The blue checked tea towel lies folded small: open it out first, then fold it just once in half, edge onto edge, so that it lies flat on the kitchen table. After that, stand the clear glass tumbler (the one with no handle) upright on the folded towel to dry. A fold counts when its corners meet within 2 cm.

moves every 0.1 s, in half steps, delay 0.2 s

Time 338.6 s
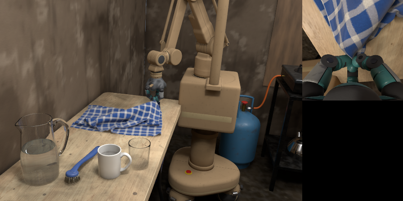C521 R510631604503600502439500579000t500487614i509505613m492504612e545496634

hold
hold
R500500500
hold
hold
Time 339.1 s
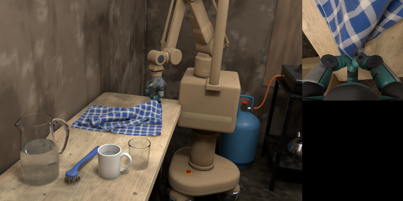C521 R510631608503600502439500579000t500487614i509505613m492504612e545496635

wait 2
R500508494504500496500
R500518489507500493500
R498522484508500491500
R501520484508500491500
R501520479
R501520473
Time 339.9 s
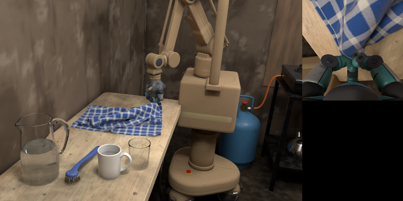C521 R510635605508599507439499579000t500487614i509505613m492504612e542499632

R502520472499500501500
R504518470
R502516472499500501500
R501516473499500501500
R501510484
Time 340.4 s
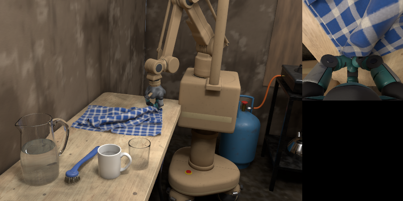C521 R511641597508599508439499579000t500487614i509505613m493504612e539505624

hold
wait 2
Rt500502498i497498496m503498496
Rt500489503i510506504m489506504
Rt500484504i519511507m483510506
Rt500480505i521512507m478513508
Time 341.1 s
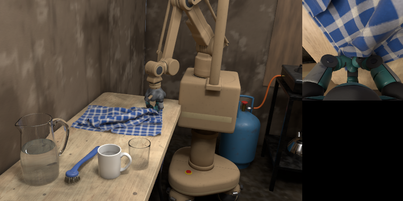C521 R511642595508599508439499579001t500487615i509505613m492504612e539506623

Ri515509504
Rm490506503
hold
Rm498501500
hold
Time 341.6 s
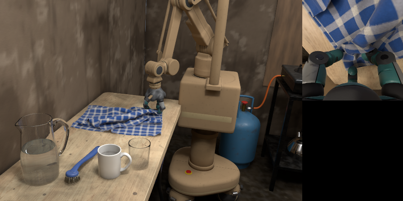C521 R511642595508599508439499579046t500467620i529517619m472516620e539506623

hold
R497474497t500496500i503502501m497502500
R493448493m496502500
R486438492
R479444488499496501500t500498500i502501500
R467456482497486500500
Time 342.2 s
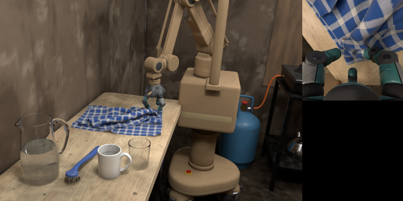C521 R509634594508599508439499579054t500463620i532518620m468519620e543501627

R457468478497474500500
R446480473497468500500
R440484470496466501500
R436486468496464501500
R437486470496464501500
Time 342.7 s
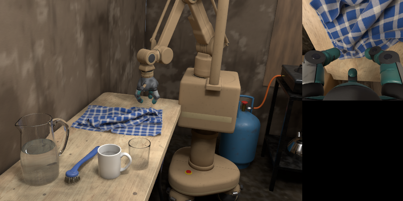C521 R499626589507600507425501566056t500462620i533519620m467519620e544499630

R437486470496466499500
R437488470496466499500
R436490468496464501500
R436492468496466501500
R439496471496466501500
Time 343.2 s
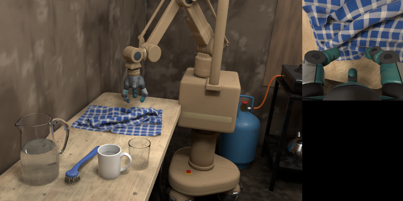C521 R480622580505600505407503536056t500461620i533519620m467519620e538504628

R440502473496468501500
R442508471497468503500
R442510471497468503500
R442510471497468503500
R442510474499468501500
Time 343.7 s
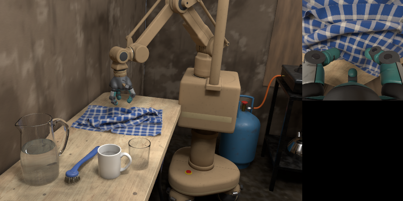C521 R466623573503600504401503510056t500461620i533519620m467519620e532510625

R442510474499468501500
R442510471496468501500
R442510471496468501500
R443510473497468503500
R443512473497468503500
